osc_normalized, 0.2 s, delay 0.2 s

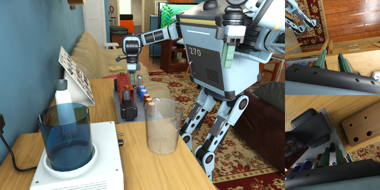R 443 -177 100, 0 1 -100, -47 -88 -1, 19. L 331 362 333, 0 0 -100, 57 82 0, 38. Base. Camera 869 819 496, -41 -82 -40, -90 44 1

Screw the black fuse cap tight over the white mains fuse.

[-0.006, 0.001, -0.001, -0.002, -0.003, -0.646, 0.80, 0.000, 0.000, 0.000, 0.000, 0.000, 0.000, 0.31, 0.000, 0.000, 0.000]
